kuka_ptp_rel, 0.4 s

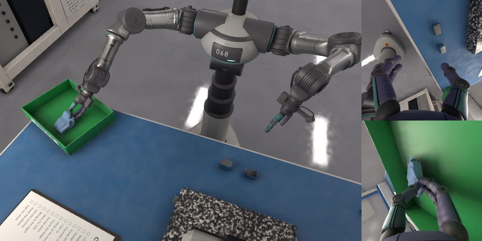R joints 117 41 14 64 -94 -20 -110, 496 -443 890, 63 -38 -68, -58 35 -73, 0, tips 0 -6 98, 8 3 98, -8 3 99. L joints 131 46 59 83 123 79 -1, 398 212 1020, 17 -22 -96, 84 -48 26, 60, tips 0 36 96, 8 -36 97, -8 -35 97. Torso joints 268. Camera 935 100 1622, -59 -19 -78, -34 94 2

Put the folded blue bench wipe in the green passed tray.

R: PTP_REL {A1 -0.06, A2 0.60, A3 1.20, A4 0.34, A5 3.72, A6 -1.65, A7 -4.45}
L: GRIP(60.5)
